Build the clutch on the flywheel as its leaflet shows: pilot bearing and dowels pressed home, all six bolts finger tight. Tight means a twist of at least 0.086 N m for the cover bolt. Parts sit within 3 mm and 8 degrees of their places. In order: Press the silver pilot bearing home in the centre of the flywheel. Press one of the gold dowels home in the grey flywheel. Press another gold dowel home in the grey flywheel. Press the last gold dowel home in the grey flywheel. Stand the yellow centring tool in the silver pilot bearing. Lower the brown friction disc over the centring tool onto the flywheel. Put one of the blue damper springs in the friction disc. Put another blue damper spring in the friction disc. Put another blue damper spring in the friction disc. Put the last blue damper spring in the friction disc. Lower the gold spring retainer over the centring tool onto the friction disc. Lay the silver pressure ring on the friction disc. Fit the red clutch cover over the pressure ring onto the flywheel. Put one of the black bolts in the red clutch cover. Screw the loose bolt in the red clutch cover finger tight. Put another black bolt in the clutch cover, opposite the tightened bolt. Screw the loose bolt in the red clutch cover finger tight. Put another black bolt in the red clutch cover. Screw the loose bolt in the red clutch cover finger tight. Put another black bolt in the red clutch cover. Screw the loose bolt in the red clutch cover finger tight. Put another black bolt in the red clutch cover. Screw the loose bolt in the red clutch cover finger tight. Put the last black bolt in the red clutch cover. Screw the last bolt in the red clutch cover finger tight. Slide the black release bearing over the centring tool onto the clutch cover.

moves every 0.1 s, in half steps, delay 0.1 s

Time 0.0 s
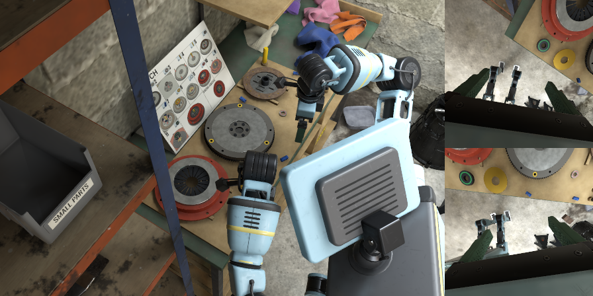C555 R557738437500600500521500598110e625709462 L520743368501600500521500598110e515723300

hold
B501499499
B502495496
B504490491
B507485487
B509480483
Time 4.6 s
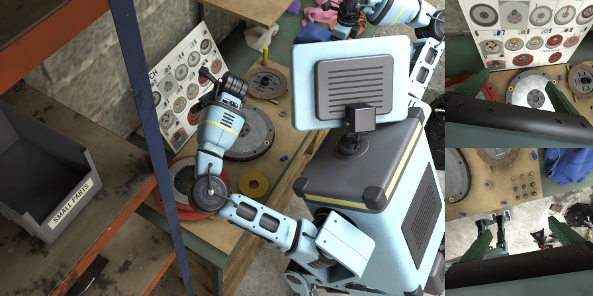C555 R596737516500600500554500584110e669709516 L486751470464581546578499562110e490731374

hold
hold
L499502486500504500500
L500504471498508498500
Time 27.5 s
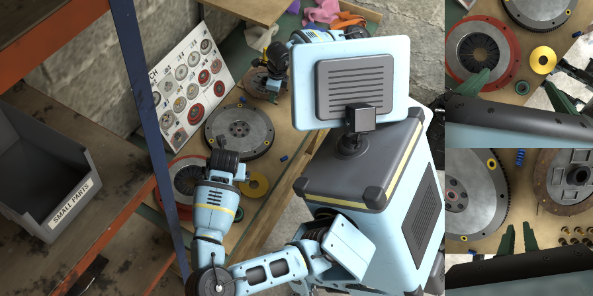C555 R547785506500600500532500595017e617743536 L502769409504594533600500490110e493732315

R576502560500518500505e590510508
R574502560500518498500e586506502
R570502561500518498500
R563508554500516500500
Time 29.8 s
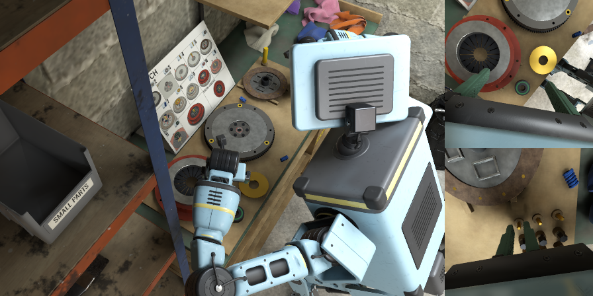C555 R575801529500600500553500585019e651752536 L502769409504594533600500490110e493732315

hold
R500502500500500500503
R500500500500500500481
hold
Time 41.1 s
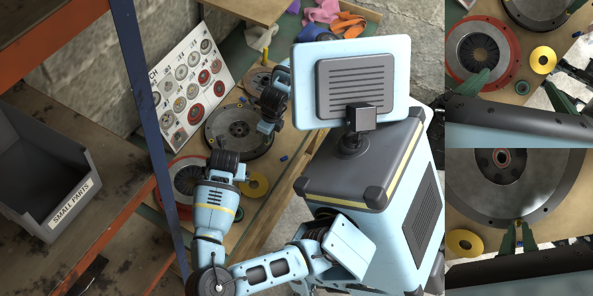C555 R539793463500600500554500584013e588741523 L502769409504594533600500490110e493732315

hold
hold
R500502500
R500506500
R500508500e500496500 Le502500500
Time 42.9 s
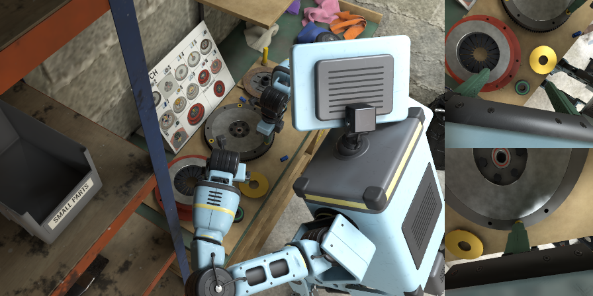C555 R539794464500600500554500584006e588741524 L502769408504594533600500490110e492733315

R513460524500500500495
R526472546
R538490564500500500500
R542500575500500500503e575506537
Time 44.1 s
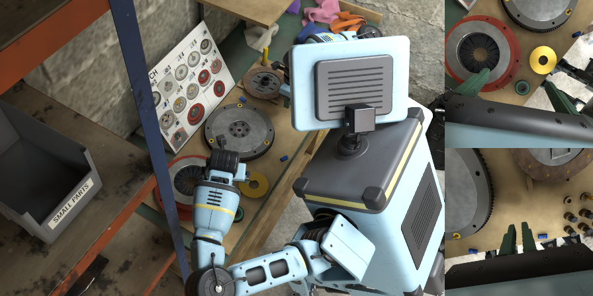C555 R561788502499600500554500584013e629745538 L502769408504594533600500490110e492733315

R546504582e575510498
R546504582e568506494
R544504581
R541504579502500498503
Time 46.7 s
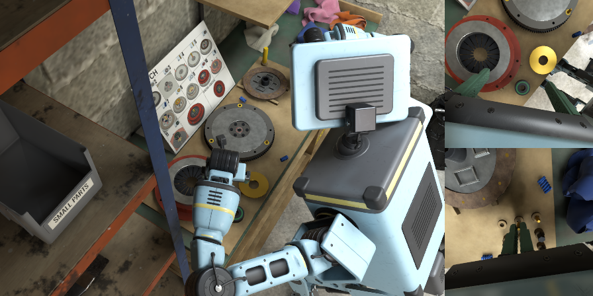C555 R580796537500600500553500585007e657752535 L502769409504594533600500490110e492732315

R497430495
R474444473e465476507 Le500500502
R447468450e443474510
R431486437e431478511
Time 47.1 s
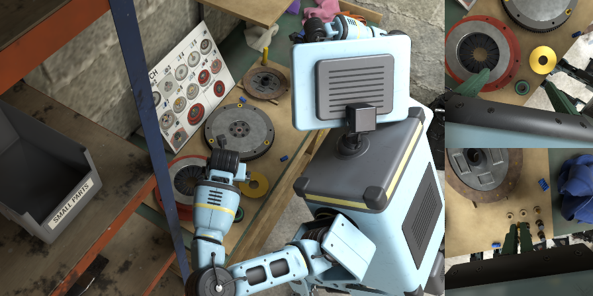C555 R576784533500600500553500585007e653749536 L502769409504594533600500490110e492732315

R428496431
R430502429
R430504429
R430500431
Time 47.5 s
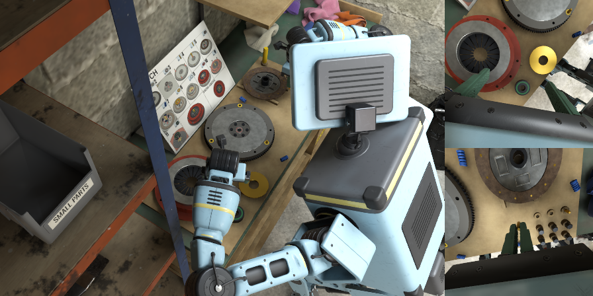C555 R561783519500600500553500585007e636745538 L502769409504594533600500490110e492732315

R430500431e416482489
R430500431
R431498433
R431498435
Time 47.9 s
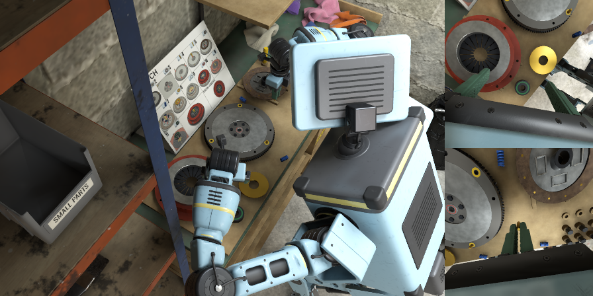C555 R546783504500600500553500585007e618741536 L502769408504594533600500490110e492732315

R429498435
R423500436e414486461
R420502441
R419502446
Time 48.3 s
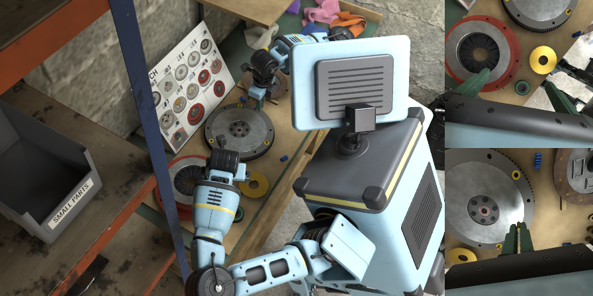C555 R530783491500600500553500585007e599739529 L502769409504594533600500490110e492732315

R419500447
R419502447
R417502444
R417504446
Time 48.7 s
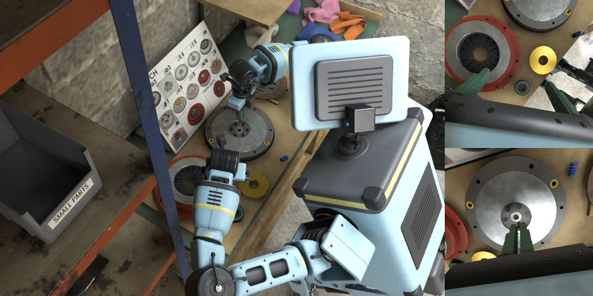C555 R510783478500600500553500585007e577739514 L502769409504594533600500490110e492733315

R419504447
R425504453
R430506460
R447516470
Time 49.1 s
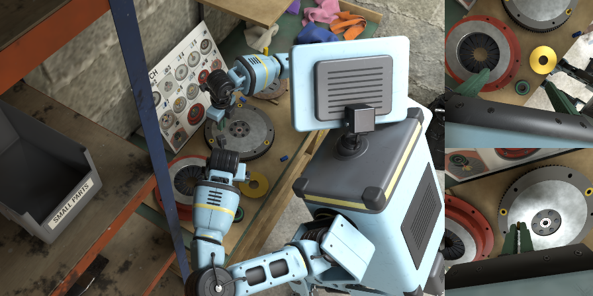C555 R495784469501600500553500585007e566739502 L502769409504594533600500490110e492733315

R463526479
R480528492
R493526497
R500516500
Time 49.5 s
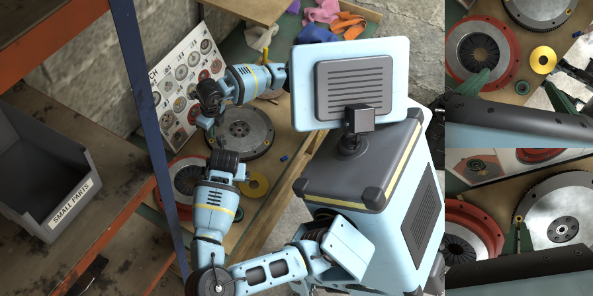C555 R489789465500600500553500585007e560742493 L502769408504594533600500490110e492733315

hold
hold
hold
R498502502
R498506502
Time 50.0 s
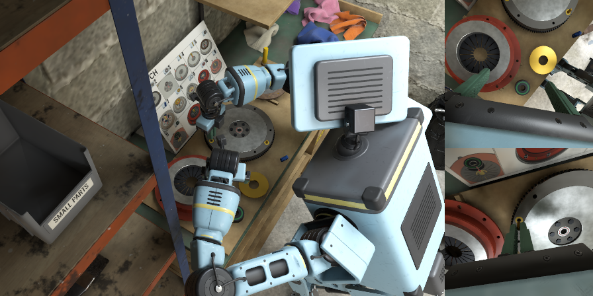C555 R489790465500600500553500585007e560743493 L502769408504594533600500490110e492733315

R498508502
R498508502e500498500
R498510502e500498500
R500510500
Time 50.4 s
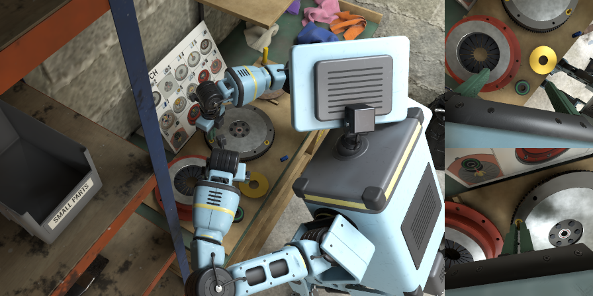C555 R488792465500600500553500585007e560743493 L502769409504594533600500490110e492733315

R500508500
R500506500
hold
hold
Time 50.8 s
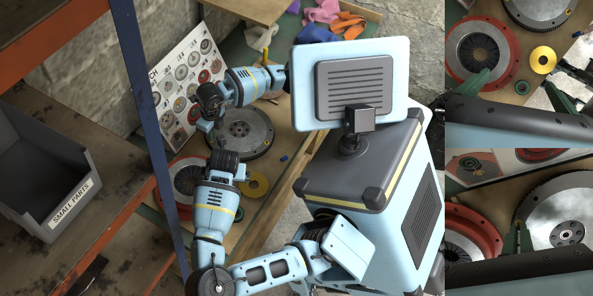C555 R488793465500600500553500585007e560744493 L502769408504594533600500490110e492733315

hold
hold
R498504502
R498508502
R498510502
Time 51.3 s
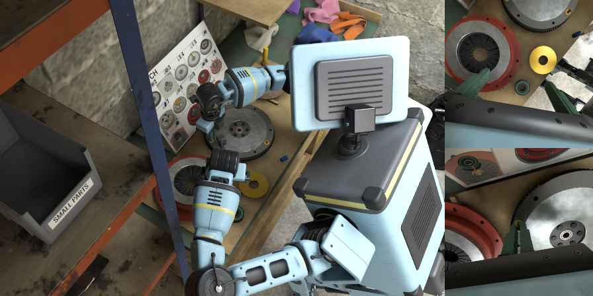C555 R488794465500600500553500585007e560744493 L502769408504594533600500490110e492733315

R498512502
R498514502
R498512502
R498516502
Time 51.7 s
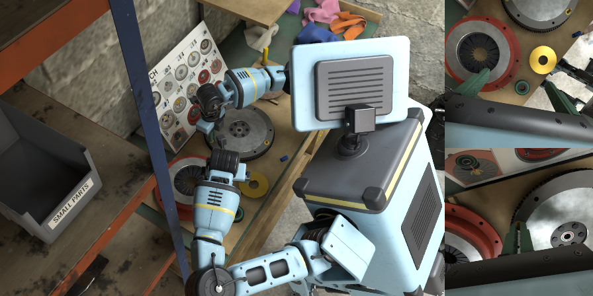C555 R488795465500600500553500585007e560745494 L502769408504594533600500490110e492733315

R498518502
R498520502
R498520502
R498516502
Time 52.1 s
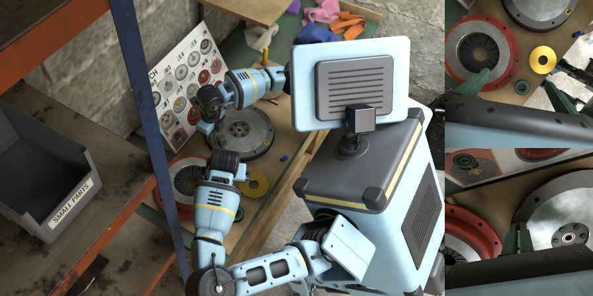C555 R488796465500600500553500585007e560745494 L502769408504594533600500490110e492733315

hold
hold
R498512502
R498508502
R498504502
R498500502
R498498502
R498494502
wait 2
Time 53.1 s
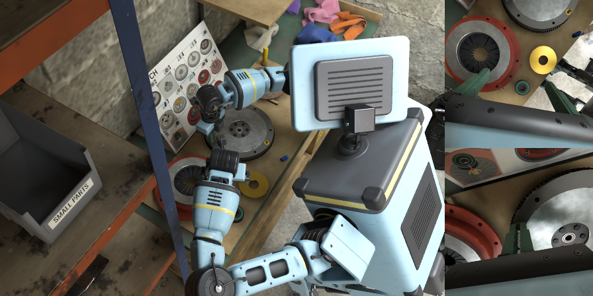C555 R488796465500600500553500585007e560745494 L502769408504594533600500490110e492733315

R498498502
R498500502502500502514
R498500502502500502509
hold
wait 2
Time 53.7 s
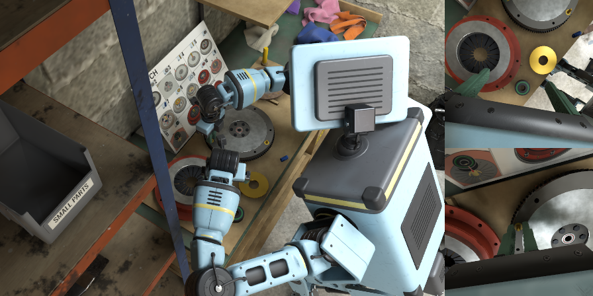C555 R488796466500600501553500585016e560745494 L502769409504594533600500490110e492733315

hold
R500490500
R502478500
R506462501498500500504
R513452505500502500500
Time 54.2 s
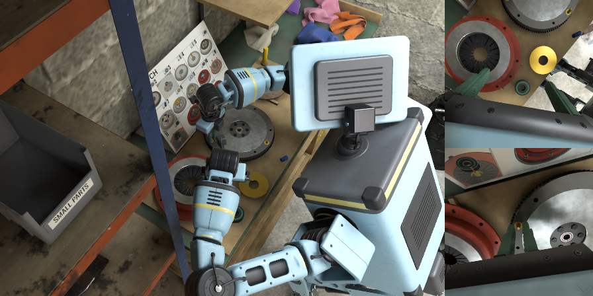C555 R488794466500600501553500585016e560744494 L502769409504594533600500490110e492733315

R532452516502506500500
R552464526502510502500
R569480539503514504500
R578492543503516504500
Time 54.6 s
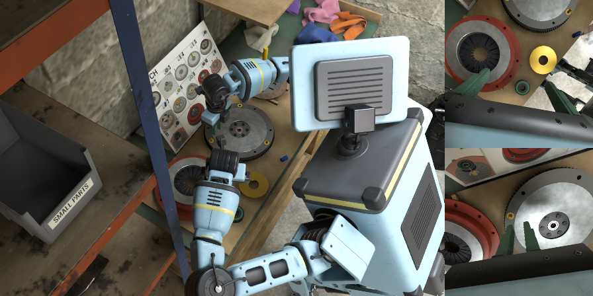C555 R495785468499600502557499582020e565739500 L502769408504594533600500490110e492733315

R583498544503518504500
R583500544503518504500
R581500546503518504500
R578500551503518504500e573494556
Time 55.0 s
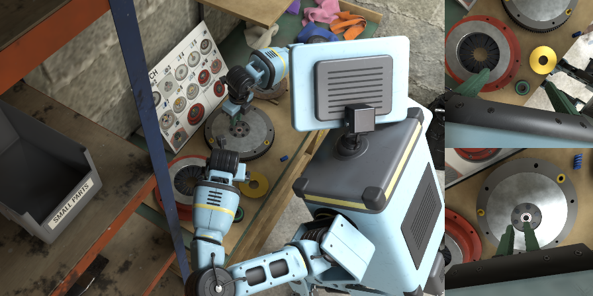C555 R512784478495600504567500575020e580738516 L502769409504594533600500490110e492733315

R577502553503518504500e578492551
R577504553505516503500
R574504560504516501500
R567498568505518503500
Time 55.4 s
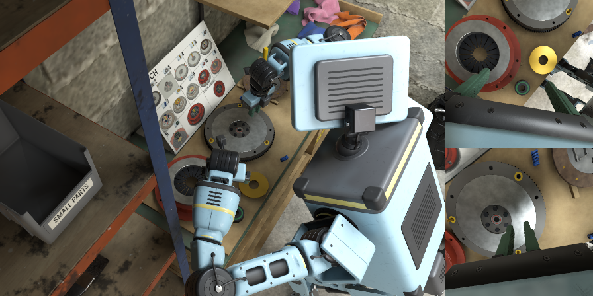C555 R529784488493599508576500565020e596737528 L502769408504594533600499490110e492733315

R566504572506518501500
R566506572506516501500
R566506572507516503500e587508523
R565506568507516503500e585506517
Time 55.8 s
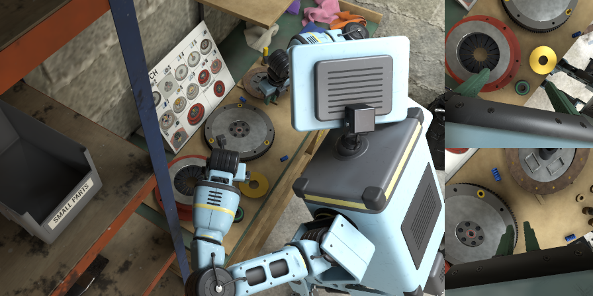C555 R544785503492599513583499555020e614739535 L502769409504594533600500490110e492733315

R565506568507518503500
R566506570507518503500
R566504570507516503500
R565504568507516503500
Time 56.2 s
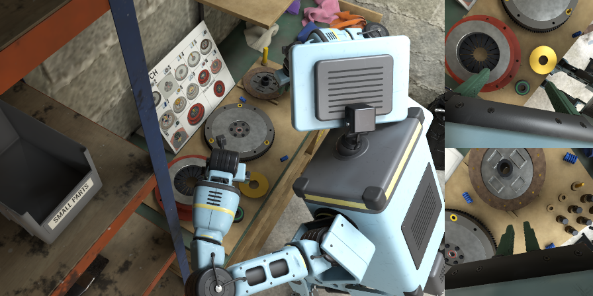C555 R558786518492598519590499544020e633742537 L502769408504594533600499490110e492733315

R565506566507518503500
R565508566507518503500
R565506566507516503500
R562504561506514501500
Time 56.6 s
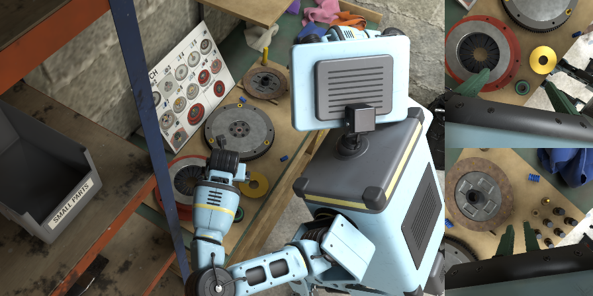C555 R572787532492597524595499533020e651747536 L502769408504594533600500490110e492733315

R554510554504514501500
R544520544504512501500
R526534527
R511544512502502500500
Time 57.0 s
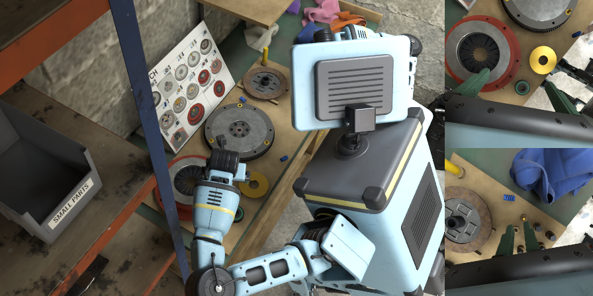C555 R584790544494596528597500523020e663751533 L502769409504594533600500490110e492733315

R503542505
R500536502
R500530500
R502524498
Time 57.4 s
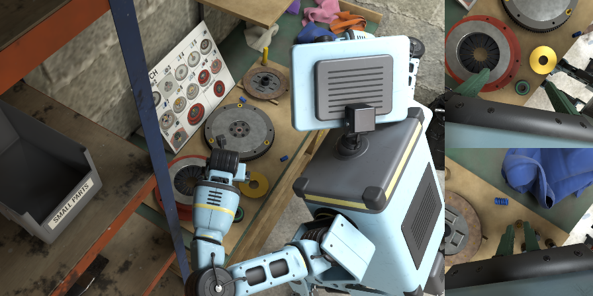C555 R585798546494595529598499522020e666753532 L502769409504594533600500490110e492733315

R500512500
hold
hold
R500500500500500500480
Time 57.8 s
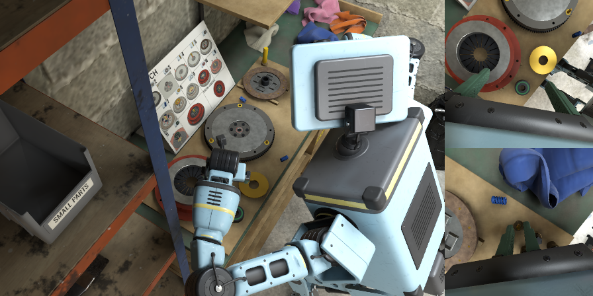C555 R585801546494595529598499522020e666754532 L502769409504594533600500490110e492733315

hold
hold
hold
hold
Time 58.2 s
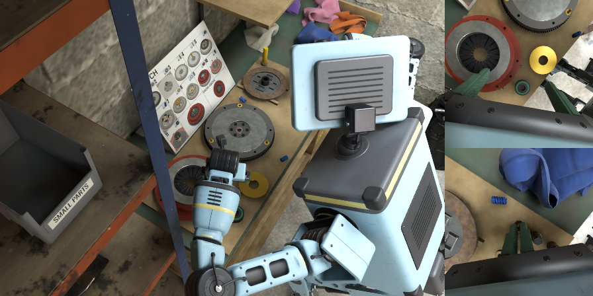C555 R585801546494595529598499522007e666754532 L502769409504594533600500490110e492733315

hold
R500490498
R500480498
R498468500
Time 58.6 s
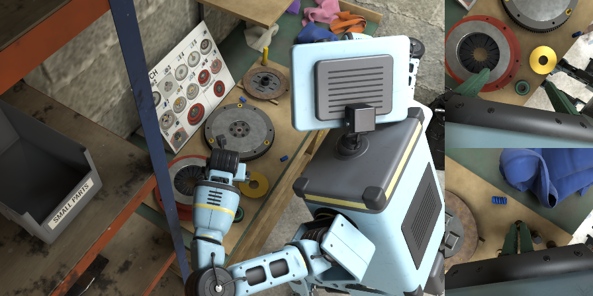C555 R585799545494595529598499522007e666753532 L502769409504594533600500490110e492733315

R498458500
R496442499e492484502
R491432494e482478504
R471444471e464476512
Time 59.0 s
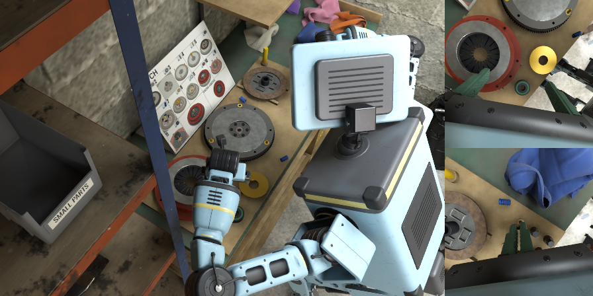C555 R585790545494595529598500522007e665752532 L502769409504594533600500490110e492732315

R452468449e444476516
R439488435
R435498432
R434502430
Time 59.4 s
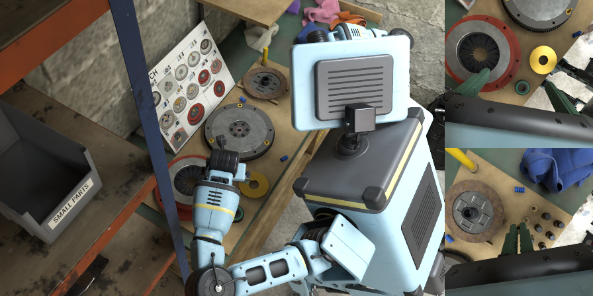C555 R574784534494595529598499522007e654746535 L502769408504594533600500490110e492733315

R435504432
R437504432e415478502
R437502432e411476496
R432500441e410478490
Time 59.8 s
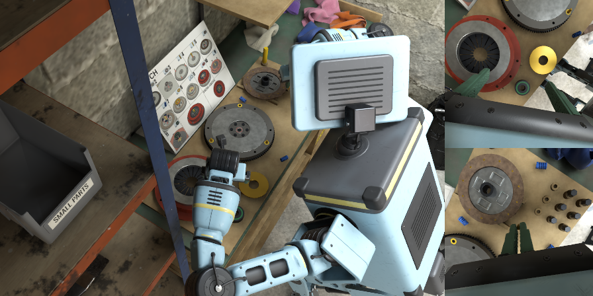C555 R560784520494595529598499522007e635742537 L502769409504594533600500490110e492733315

R424500451
R415502467
R408500481
R405500487500500502500
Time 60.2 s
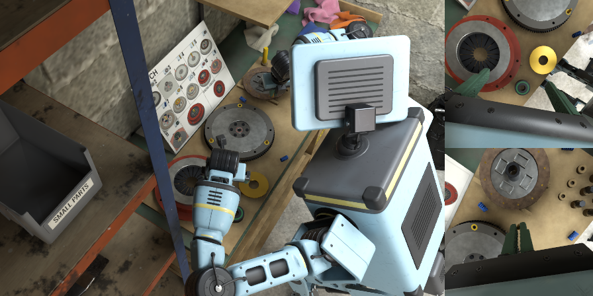C555 R543784511495596529598499522007e615738535 L502769408504594533600500490110e492732315

R408498489
R412498488
R418502491
R435512493
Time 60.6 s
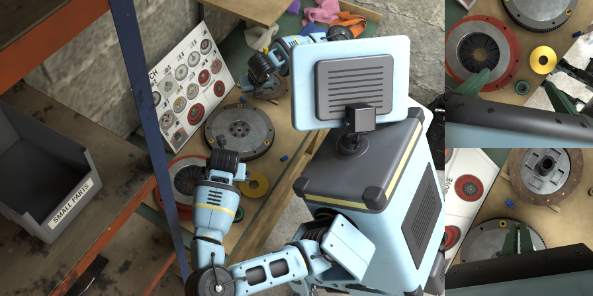C555 R524784508494595529598499522007e598738528 L502769409504594533600500490110e492732315

R454520497
R474526501
R488524502
R496516503
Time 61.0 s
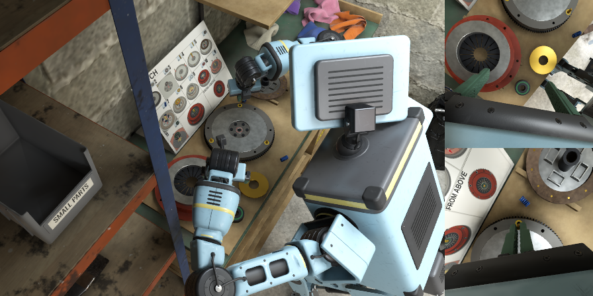C555 R515789508494595529598500522007e589740524 L502769409504594533600500490110e492732315

hold
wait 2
R500502500
R500506500
R500510500
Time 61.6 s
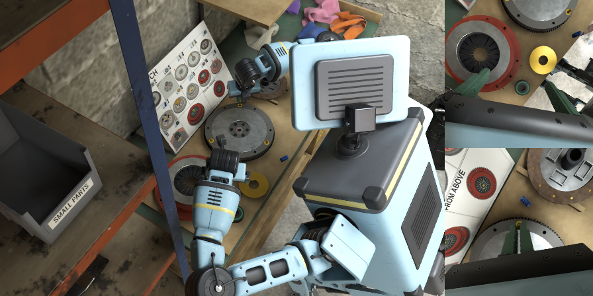C555 R515790508494595529598500522007e589741524 L502769409504594533600500490110e492732315

R500510500e500500500
R500508500e500498500
R500508500e500500500
R500508498
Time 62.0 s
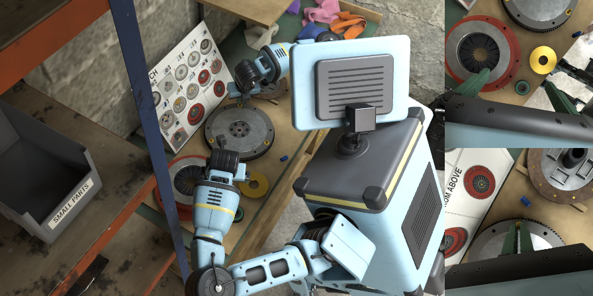C555 R515792508494595529598500522007e589741524 L502769409504594533600500490110e492732315

R500510498
R498506500
R500506500
hold
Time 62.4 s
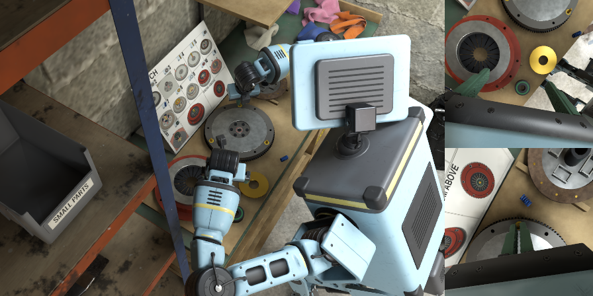C555 R515794508494595529598500522007e589742524 L502769408504594533600500490110e492732315

hold
hold
R498504500
R498508500
R500510500
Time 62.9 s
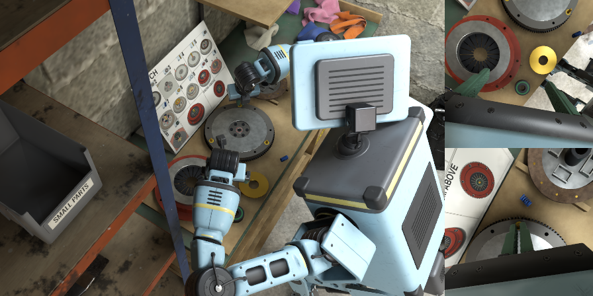C555 R515794508494595529598500522007e589742524 L502769408504594533600500490110e492732315

R500512500
R500514500
R500514500
R498516500
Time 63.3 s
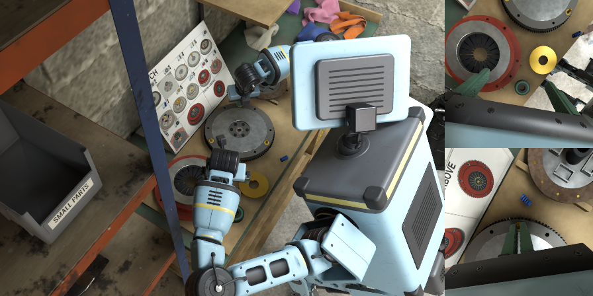C555 R515795508493595530598500522007e589743524 L502769408504594533600500490110e492732315

R498518500
R498520500
R500522500
hold
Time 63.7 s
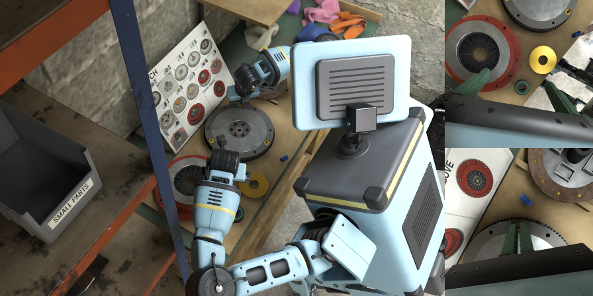C555 R515796508494595530598500522007e588743524 L502769408504594533600500490110e492732315

hold
R500512500
R500508500
R500504500
R500500500
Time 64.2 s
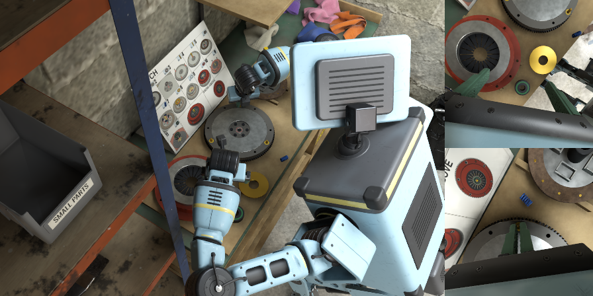C555 R515797508493595530598500522007e588743524 L502769408504594533600500490110e492732315

R500498500
R500494500
hold
hold
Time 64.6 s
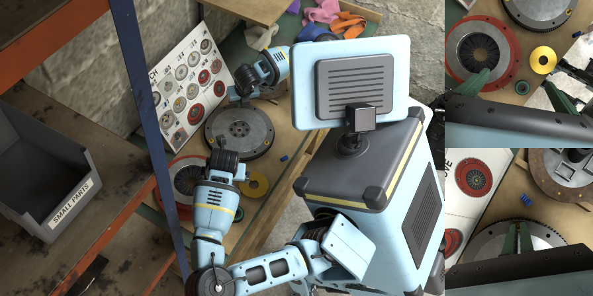C555 R515797508494595529598500522007e589743524 L502769409504594533600500490110e492732315

R500498500
R500500500500500500514
R500500500500500500509
hold
R500502500
